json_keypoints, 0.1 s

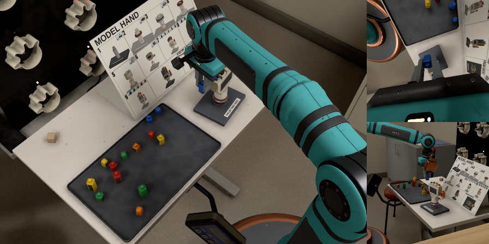R 454 -315 193, 0 1 -100, 94 -35 0, 19. Camera 155 405 1089, 26 -52 -81, -90 -44 -1
{"arm": {"points": [453.8, -316.1, 312.6, 436.0, -308.0, 192.6, 472.7, -321.8, 192.7]}}

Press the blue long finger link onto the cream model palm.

{"arm": {"points": [440.0, -361.2, 339.3, 424.5, -357.9, 219.4, 455.0, -364.5, 219.3]}}
